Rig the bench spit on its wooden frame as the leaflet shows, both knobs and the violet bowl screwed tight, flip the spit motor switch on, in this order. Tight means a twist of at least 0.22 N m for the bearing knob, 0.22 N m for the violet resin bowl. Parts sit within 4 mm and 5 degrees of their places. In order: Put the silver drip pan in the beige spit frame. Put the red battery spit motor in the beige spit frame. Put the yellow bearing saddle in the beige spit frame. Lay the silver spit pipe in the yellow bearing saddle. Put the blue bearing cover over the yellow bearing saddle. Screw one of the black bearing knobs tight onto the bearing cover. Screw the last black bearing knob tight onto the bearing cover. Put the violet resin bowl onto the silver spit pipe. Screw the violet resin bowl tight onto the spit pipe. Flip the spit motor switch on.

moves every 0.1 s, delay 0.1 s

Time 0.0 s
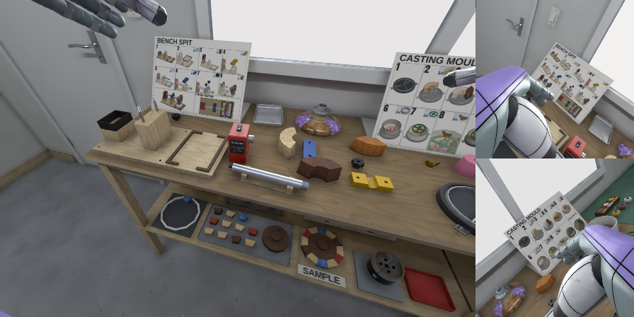C542 R569514301479556580597505522096t515488623i521606624m504606625r487607622e607481205 L474501313563561548563496422096t515512623i521394624m504394625r487393622e388484251 E517542

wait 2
R500501500500500502500
R499504500499500506500e501502497
R498506499498500511500e501502494
R497508499497500515500e503504492
R495508498497499518500e504506491
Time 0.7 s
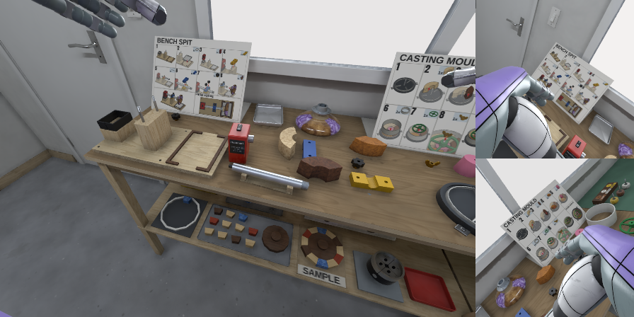C542 R568516301471554579595520522096t515488623i521606624m504606625r487607622e608482203 L474501313563561548563496422096t515512623i521394624m504394625r487393622e388484251 E517542

R493508498497499523500e505508489
R491505499497500529500e505510488
R488501500498500533500e505511487
R486495500500501538500e506514486
R487487501502502542500e507516485
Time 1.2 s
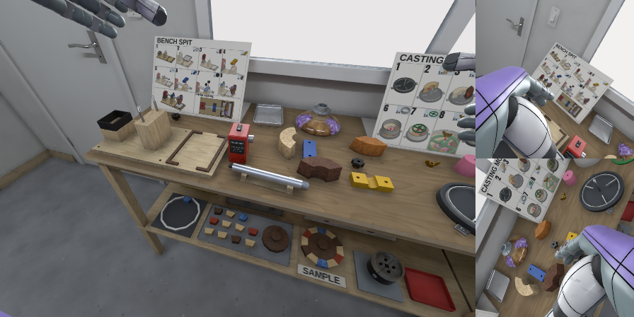C542 R561517301446531578570569521096t515488623i521606624m504606625r487607622e611488197 L474501313563561548563496422096t515512623i521394624m504394625r487393622e388484251 E517542

R490478503503502546500e507518485
R495467506505503550500e508520486
R504458508507505555500e508522487
R516450509509507558500e508523488
R533445509510509560500e508525490
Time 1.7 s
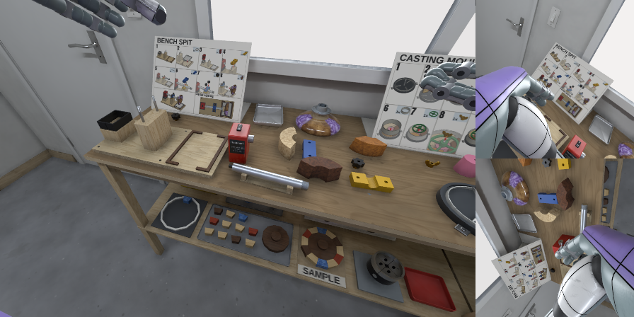C542 R562495304454466582484594530096t515488623i521606624m504606625r487607622e614498189 L474501313563561548563496422096t515512623i521394624m504394625r487393622e388484251 E517542

R551446508511511563500e508528493
R566454506512513562500
R577465503512514560500
R577479499511513554500e507532501
R568490497509512547500e507532505
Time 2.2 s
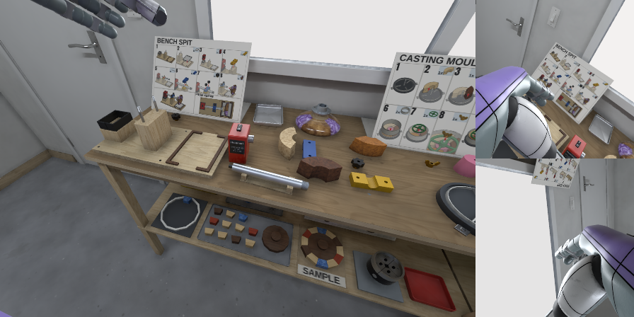C542 R600472306533439572421524556096t515488623i521606624m504606625r487607622e618514187 L474501313563561548563496422096t515512623i521394624m504394625r487393622e388484251 E517542

R554500498506510539500e507532509
R538507502502507532500e506530513
R527514507498504529500e505528519 Le500499500
R516518512495500527500e505523521
R508520515492498527500e504517522
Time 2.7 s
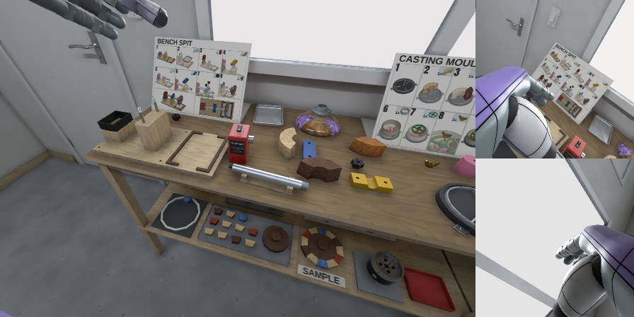C542 R621478308570471565429475565096t515488623i521606624m504606625r487607622e621529195 L474502313563561548563496422096t515512623i521394624m504394625r487393622e388484251 E517542

R505520513490497529500
R505518508490496532500
R507517501490497534500
R507517495489498536500e501495502
R503517492488498535500e500492502
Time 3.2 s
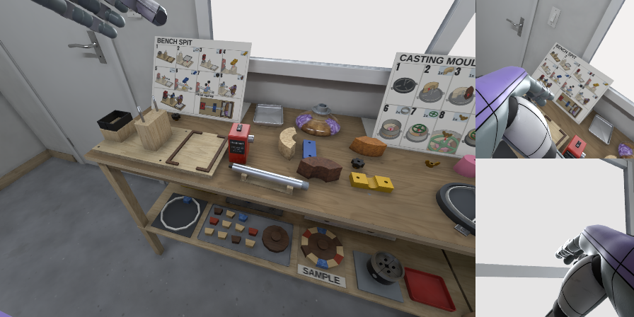C542 R625490311567527569449449569096t515488623i521606624m504606625r487607622e622530202 L474501313563561548563496422096t515512623i521394624m504394625r487393622e388484250 E517542

R499519491487498533500e500494503
R495523494485497528500e501496503
R491528496483496523500e501498505
R488530497482495517500e500499510
R486532498481493512500e501501510
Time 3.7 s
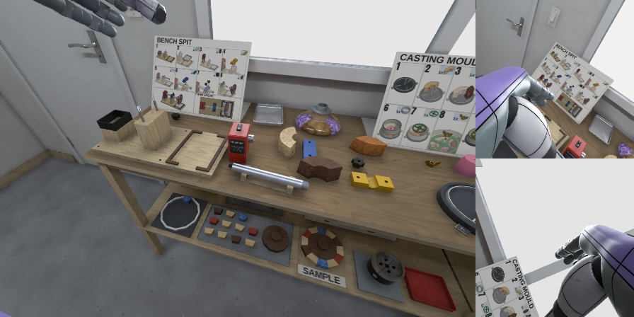C542 R620505307539572557470451582096t515488623i521606624m504606625r487607622e622528204 L474501313563561548563497422096t515512623i521394624m504394625r487393622e388484251 E517542

R485532499482491509500e500501512
R486527499484491506500e500501513
R487522499487492504500e500500510
R489518498490493502500e500500507
R492512498493495502500e500500505
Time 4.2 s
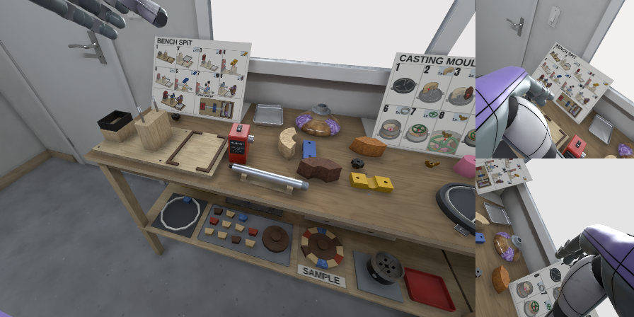C542 R612520306523589539461471587096t515488623i521606624m504606625r487607622e622529209 L474501313563561548563496422096t515512623i521394624m504394625r487393622e388484250 E517542

R496505499496497501500
R499502500
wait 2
R500500500
L498499501
L495498503501501501500
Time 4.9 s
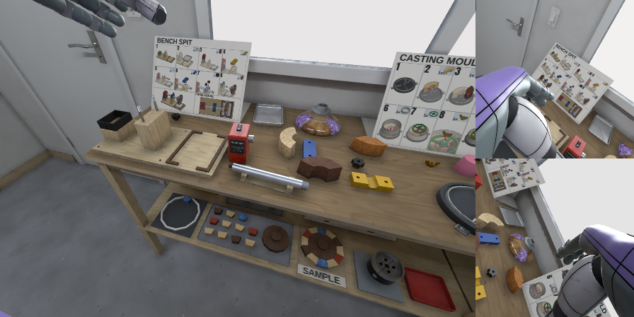C542 R611521305521591537459474587096t515488623i521606624m504606625r487607622e622528210 L474501313563561548563496422096t515512623i521394624m504394625r487393622e388485251 E517542

L490496506502501503500e495507498
L484493510502502505500e493509495
L479492512502502506500e490514496
L474493515503503507500e489520497
L470495517503504509500e488523498
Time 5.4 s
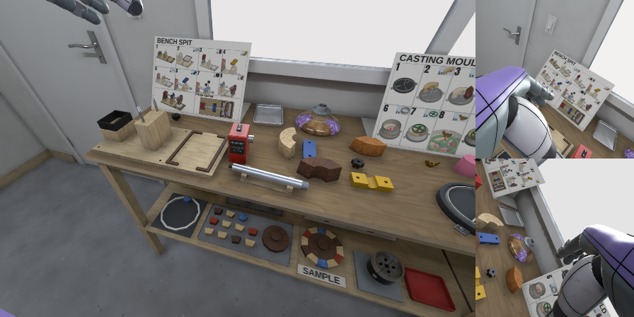C542 R611521305521591537459474587096t515488623i521606624m504606625r487607622e622529210 L467499317560563548560503420096t515512623i521394624m504394625r487393622e385490250 E517542

L466497519503505511500e488526500
L464500521503506512500e489529503
L465505522502507514500e491529506
L467510524502509516500e493530510
L469514526502511518500
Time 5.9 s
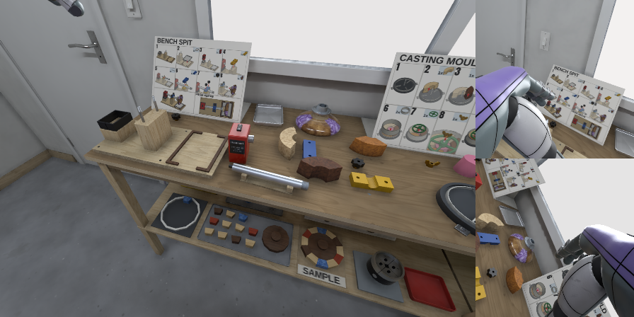C542 R611521305521591537459474587096t515488623i521606624m504606625r487607622e622528210 L447499329550574545547520414096t515512623i521394624m504394625r487393622e378508252 E517542

L474518527501512520500e498528518
L479521528501514522500e501524520
L486522528501515523500e503522522
L491523528502516524500e506520526
L496523528501517525500e508518527
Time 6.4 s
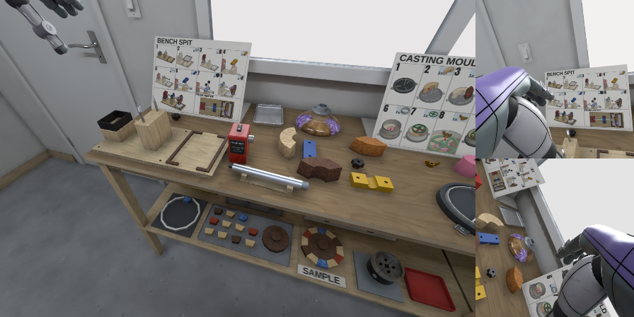C542 R611521305521591537459474587096t515488623i521606624m504606625r487607622e622529210 L435510344529589536512534407096t515512623i521394624m504394625r487393622e379522264 E517542

Re500500500 L500520527502517525500
L503517525502516524500
Re501502502 L505514522502515522500e508497517
L506508519503513520500e503485508
Re501500500 L504507516503512520500e505489509
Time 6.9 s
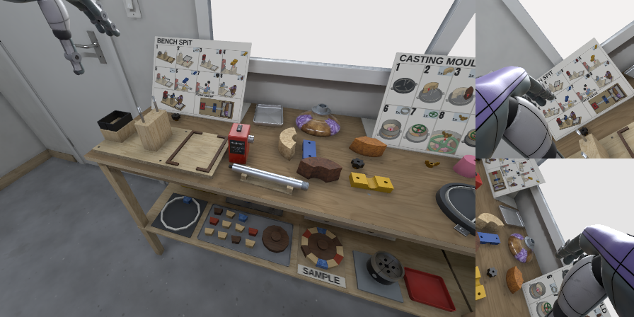C542 R611522306521591537459474587096t515488623i521606624m504606625r487607622e622529210 L435519357501594535470533411096t515512623i521394624m504394625r487393622e385527277 E517542

L505507514502511517500e507496512
L504503511501508511500e506498510
L502502507501504507500e504499506
L501501502501502504500e501499502
hold
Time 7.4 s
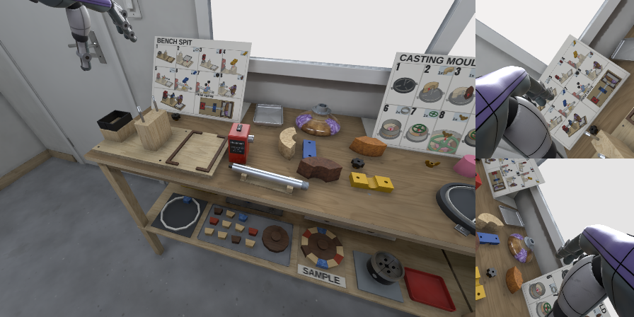C542 R611521305521591537459474587096t515488623i521606624m504606625r487607622e622528210 L436522363483591539450526418096t515512623i521394624m504394625r487393622e388525281 E517542

L500500500
hold
hold
B501499501
B504495505
B509489512
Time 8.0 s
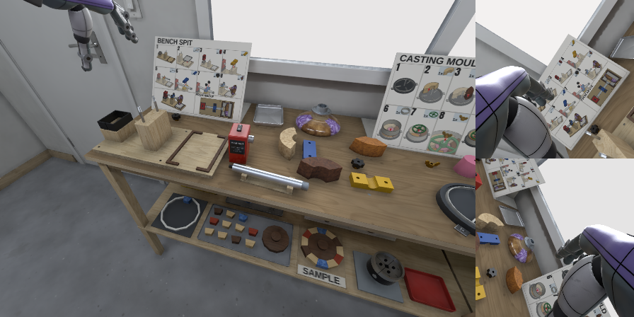C542 R611521305521590537459474587096t515488623i521606624m504606625r487607622e623528210 L436522363483591539449526418096t515512623i521394624m504394625r487393622e388525281 E517542

B515483519
B520478525
B523474529
B526470533
B529468536
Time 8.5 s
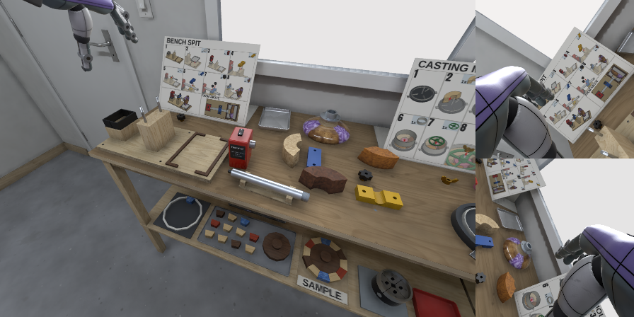C542 R611521305521591537459474587096t515488623i521606624m504606625r487607622e623528210 L436522363483591539449526418096t515512623i521394624m504394625r487393622e388525281 E517542

B531466538
B531466538
B530466539
B529468537
B527470534
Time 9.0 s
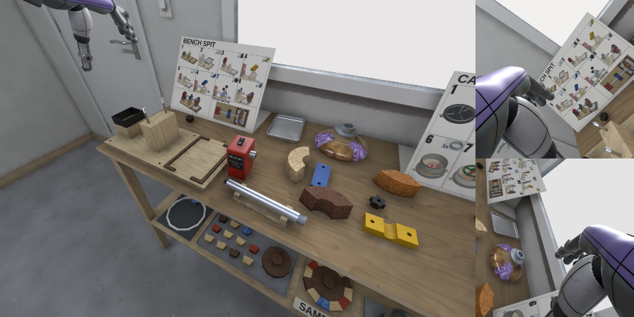C542 R611522305521591537459474587096t515488623i521606624m504606625r487607622e622528210 L436522363483591539449526418096t515512623i521394624m504394625r487393622e387525281 E517542

B524473530
B520478525
B515483519
B511488514
B505494507
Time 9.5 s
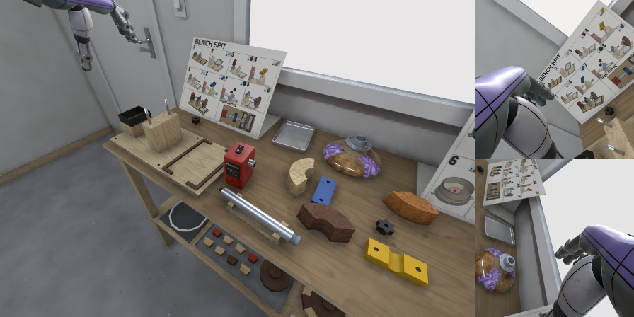C542 R611522305521591537459474587096t515488623i521606624m504606625r487607622e622528210 L436522363483591539449526418096t515512623i521394624m504394625r487393622e387525281 E517542

hold
hold
hold
hold
hold
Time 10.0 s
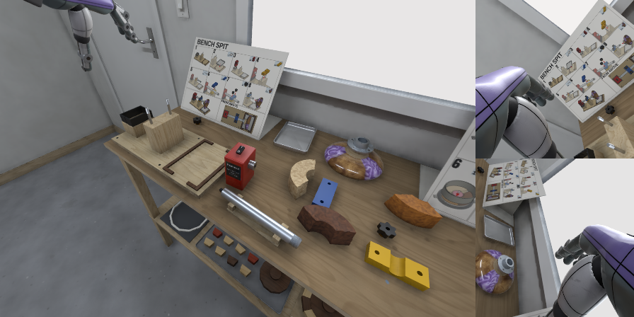C542 R611522305521591537459474587096t515488623i521606624m504606625r487607622e622528210 L436522363483591539449526418096t515512623i521394624m504394625r487393622e388525281 E517542

hold
Li501500500r500511501
Li502500500m501500500r500542494
Li502500500m502500500r502563467
Lm502500500r503551448
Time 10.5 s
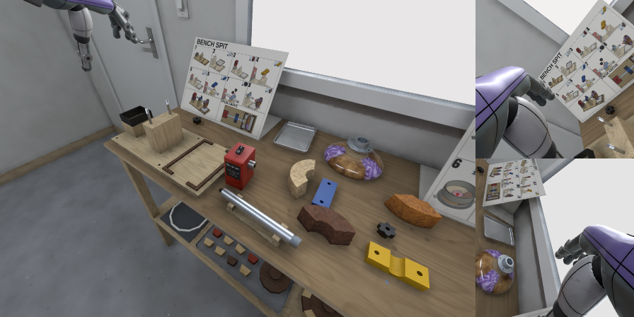C542 R611522305521591537459474587096t515488623i521606624m504606625r487607622e622528210 L436522363483591539449526418096t515512623i523395624m505394625r488437614e388525281 E517542

Lr503524456
Lr501504478
Lr500501493
Li501502501r500499496
L507504501500500499500t500494501i501509501m500506500r500499497
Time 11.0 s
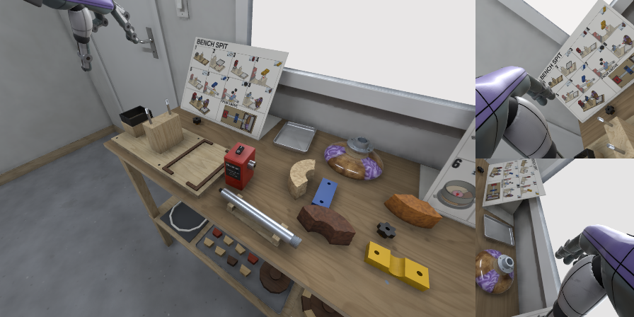C542 R611522305521591537459474587096t515488623i521606624m504606625r487607622e622528210 L436522363483591539449526418096t515512623i523395624m506394625r490461568e388525281 E517542

L518511503500500498500t500489501i500514501m500512500
L530519506499501497500t500489501i500512500m500512500
L540524507499501497500t500488500i500510500m500512500
L546527508499501496500t500487500i500511500m500512500
L546527508499501496500t500487500i500512500m500512500
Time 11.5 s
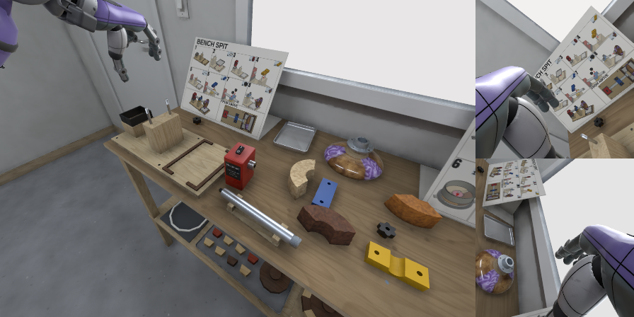C542 R611522305521591537459474587096t515488623i521606624m504606625r487607622e622528210 L454532366489592538450528418068t515495624i524414626m506411625r490460566e393528288 E517542

L544527507500501496500t500487500i500511500m500512500
L545528507500501495500t500489500i500512500m500512500
L545528508499501495500t500490500i500512500m500512500e522511519
L545528508499501496500t500491500i500513500m500512500
L545527508500501496500t500491500i500506500m500511500
